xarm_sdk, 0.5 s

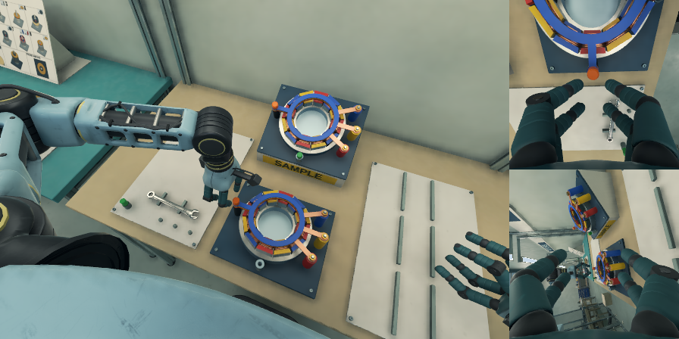R 364 -288 1065, 53 80 -26, -14 -22 -97, 69, tips 19 -43 131, 19 43 131, -19 42 131, -19 -42 131. L 353 199 1000, 0 0 -100, -100 4 0, 27, tips 19 22 131, 19 -22 131, -19 -21 131, -19 21 131. Base. Camera 118 26 1529, 51 21 -83, 38 -93 0
right.set_servo_cartesian([364.3, -287.7, 1065.2, -105.1, 0.0, -33.6])
right.set_gripper_position(527)
right.move_thumb(18.6, -42.9, 130.7)
right.move_index(18.6, 42.5, 130.9)
right.move_middle(-18.6, 42.5, 131.1)
right.move_ring(-18.6, -42.4, 130.9)
left.set_servo_cartesian([352.6, 199.0, 1000.3, 179.9, 0.3, -92.4])
left.set_gripper_position(206)
left.move_thumb(18.7, 21.6, 131.4)
left.move_index(18.6, -21.6, 131.3)
left.move_middle(-18.6, -20.6, 130.8)
left.move_ring(-18.6, 20.8, 130.9)
base.move(0.0, 0.0, 0.0)

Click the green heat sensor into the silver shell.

right.set_servo_cartesian([364.7, -287.9, 1065.0, -105.1, 0.0, -33.6])
right.set_gripper_position(529)
right.move_thumb(18.6, -42.6, 130.7)
right.move_ring(-18.6, -42.8, 130.9)
left.set_servo_cartesian([343.4, 234.8, 1005.7, 179.8, 0.3, -103.6])
left.set_gripper_position(210)
left.move_thumb(18.7, 21.5, 131.4)
left.move_index(18.6, -21.8, 131.2)
left.move_middle(-18.6, -20.9, 130.9)
left.move_ring(-18.6, 20.5, 130.8)
base.move(0.0, 0.1, 0.0)
